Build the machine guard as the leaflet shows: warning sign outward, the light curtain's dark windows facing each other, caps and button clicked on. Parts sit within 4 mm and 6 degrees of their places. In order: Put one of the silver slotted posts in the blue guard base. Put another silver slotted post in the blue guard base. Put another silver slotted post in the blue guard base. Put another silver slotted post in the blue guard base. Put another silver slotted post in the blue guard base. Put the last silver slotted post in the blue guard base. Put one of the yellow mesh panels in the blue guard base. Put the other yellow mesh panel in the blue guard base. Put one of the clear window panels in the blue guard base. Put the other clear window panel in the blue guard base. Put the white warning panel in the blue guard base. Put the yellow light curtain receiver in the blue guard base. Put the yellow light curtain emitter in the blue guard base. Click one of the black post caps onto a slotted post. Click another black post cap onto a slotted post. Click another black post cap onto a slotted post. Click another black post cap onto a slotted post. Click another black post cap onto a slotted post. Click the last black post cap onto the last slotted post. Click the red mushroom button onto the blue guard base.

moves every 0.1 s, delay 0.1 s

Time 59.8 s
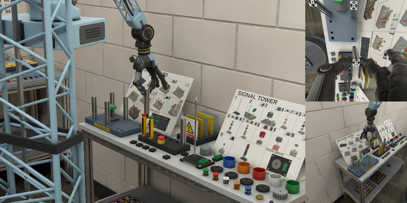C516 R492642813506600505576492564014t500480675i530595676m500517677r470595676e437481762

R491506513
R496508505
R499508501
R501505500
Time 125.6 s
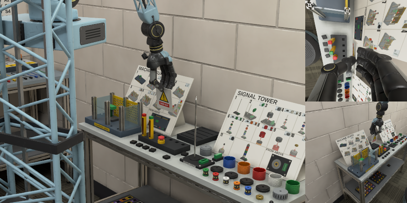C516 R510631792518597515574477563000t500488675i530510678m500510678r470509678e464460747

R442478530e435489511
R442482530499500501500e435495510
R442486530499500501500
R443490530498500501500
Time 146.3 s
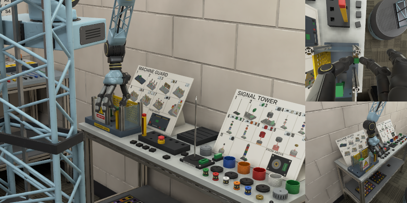C516 R459660804505598480423491437014t500481675i530595676m500519678r470595676e475499754

R500487500t500496500
R500484499i500511494r500511494
R502482499500503501500t500498500i500519489r500517491
R505483497500507501500i500518490m500501500r500517490
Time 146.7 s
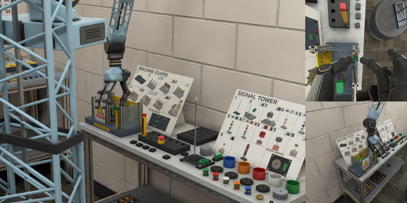C516 R459656804506598480423492437021t500477675i530598674m500521678r470598675e475495753

R510486494500513501500i500513492r500516489
R514489491501519501500t500499500i500510492r500513490
R519493487501527502500i500508493
R524495484501533502500r500505495e529491481
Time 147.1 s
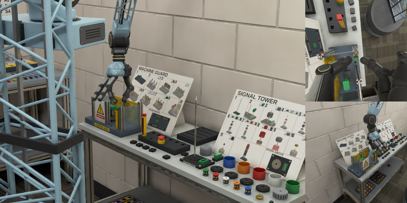C516 R462650802501598480413491452022t500476675i530618663m500522678r470619662e480489750

R530497481501538502500i500504497r500502498
R533499477502541502500
R534501476503543502500
R533502476503542502500
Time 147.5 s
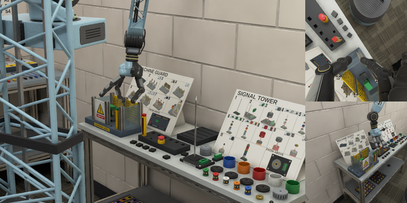C516 R474648794489598486401489503023t500476675i530625657m500522678r470624657e491484742

R530503478503539502500
R526504481503536501500
R521503485502530500500
R515503489502523500500
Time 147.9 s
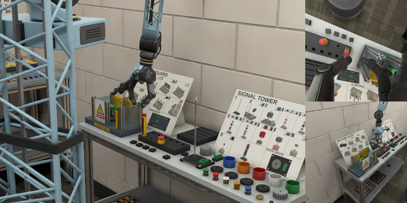C516 R487650785482598500422486561023t500476675i530625657m500522678r470624657e502479731

R510503492501515500500
R506502495500509500500
R503501498500504500500
R501500499
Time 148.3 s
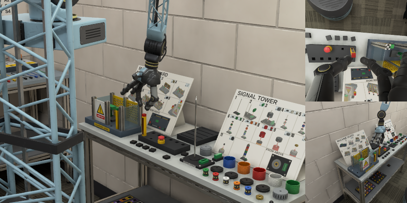C516 R491651782482598505436485575023t500476675i530624657m500522678r470624657e504478729

hold
hold
R499505499500500499500
R499511498
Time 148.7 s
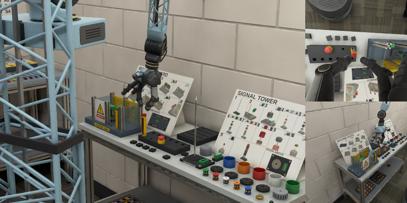C516 R491651782482598505437485576023t500476675i530624657m500522678r470624657e504478729

R499518499500501499500
R500521500m500499501
R500518500t500504500m500496500
R500513499
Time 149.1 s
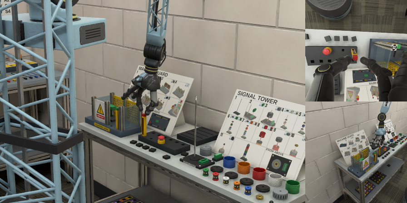C516 R491658781483598505437485577023t500476675i530624657m500522678r470624657e503485732

R500507500m500495500
Rt500504500m500495500
hold
Rt500499501m500499500
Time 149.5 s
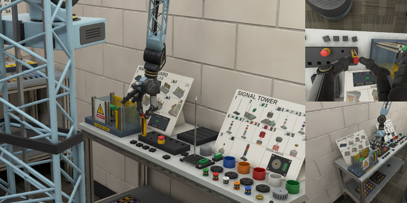C516 R491661782484599505437485577014t500480675i530624657m500517678r470624657e503487733

Rt500507497i500497503m500487494r500497503
Rt500516493i500493506m500474487r500493506
Rt500521490i500493506m500468483r500493506
Ri500492506r500492506
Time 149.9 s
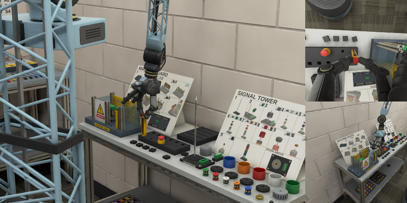C516 R491661781484599505437485577010t500481675i530621661m500515677r470620661e503487733

Rt500521490i500492506m500468483r500492506
Ri500492506r500492506
Rt500521490i500492505m500467482r500492505
Ri500492505r500492505
